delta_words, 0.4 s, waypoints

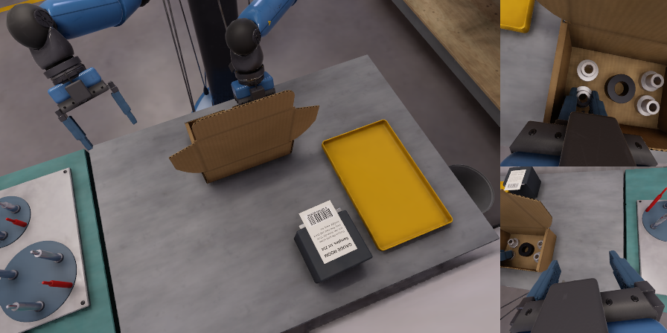R -322 554 339, 38 76 -52, -81 0 -58, 94. L 0 692 441, 16 90 -41, -94 0 -35, 26. Base. Camera 724, -4 91 41, 100 4 0

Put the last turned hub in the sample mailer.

R right 0 L down 1 tipaway 0 open 13 B500500500
